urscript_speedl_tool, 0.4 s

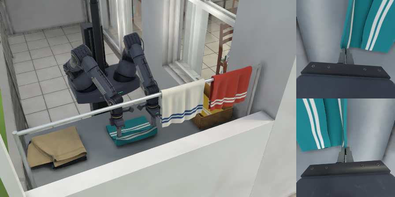R -173 1235 1290, 4 99 -11, 43 -12 -90, 4. L 29 1234 1381, 5 99 -11, -44 12 89, 3. Base. Camera 2143, 0 60 80, 100 0 0

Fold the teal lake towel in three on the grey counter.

speedl(in_tool([-0.001, -0.102, -0.019, -0.13, 0.02, 0.00]), a=5) # right
rq_move(250) # right
speedl(in_tool([-0.001, 0.097, -0.017, 0.13, 0.01, 0.00]), a=5) # left
rq_move(249) # left
set_base([0.000, 0.000, 0.000])
